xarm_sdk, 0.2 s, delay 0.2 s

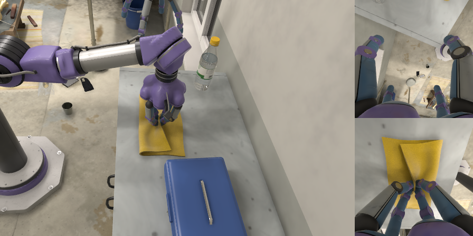R 744 -341 938, 1 0 -100, -69 72 -1, 0, tips 0 -10 181, 14 2 182, 2 9 183, -12 -4 181. L 737 19 1071, 0 0 -100, -41 -91 0, 195, tips 0 110 179, 110 0 179, 0 -110 179, -110 0 179. Camera 630 -854 1554, 21 63 -75, 98 -14 16
right.set_servo_cartesian([744.4, -341.0, 937.7, -179.6, 0.3, -136.4])
right.set_gripper_position(0)
right.move_thumb(0.0, -10.1, 180.6)
right.move_index(13.7, 1.9, 181.7)
right.move_middle(2.2, 9.4, 183.4)
right.move_ring(-12.0, -3.6, 181.5)
left.set_servo_cartesian([737.1, 19.0, 1070.5, -179.9, 0.0, -24.2])
left.set_gripper_position(850)
left.move_thumb(0.0, 109.8, 178.8)
left.move_index(109.9, 0.0, 178.8)
left.move_middle(0.0, -109.9, 178.8)
left.move_ring(-109.9, 0.0, 178.8)

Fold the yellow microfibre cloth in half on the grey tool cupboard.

right.set_servo_cartesian([772.2, -342.1, 932.2, -180.9, -1.1, -136.4])
right.move_thumb(0.0, 18.2, 161.8)
right.move_index(-28.3, 0.0, 151.4)
right.move_middle(0.0, -35.0, 151.9)
right.move_ring(27.6, -0.4, 150.9)
left.set_servo_cartesian([737.1, 18.8, 1070.6, -179.9, 0.0, -24.2])
